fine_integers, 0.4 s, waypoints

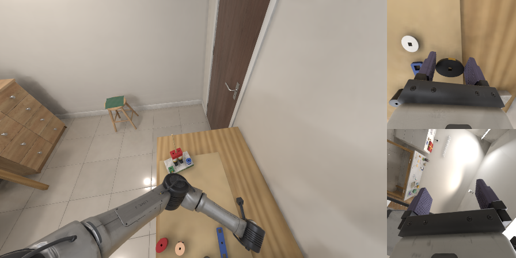R -157 -241 988, -85 49 -20, -41 -35 84, 94. L 360 -146 63, 26 9 -96, 31 -95 0, 61. Base. Head 25 51. Camera 229 32 834, 57 27 -78, 43 -90 0
-15692,-24098,98822,15747,-15590,-17473,9400,36011,-14618,6318,-30301,-4814,-4299,6087,0,0,0,4410,8913

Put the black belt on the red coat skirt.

-15693,-24119,98831,15747,-15589,-17473,9400,36283,-14176,7351,-30434,-4223,-4310,5641,-12,-8,0,4410,8913
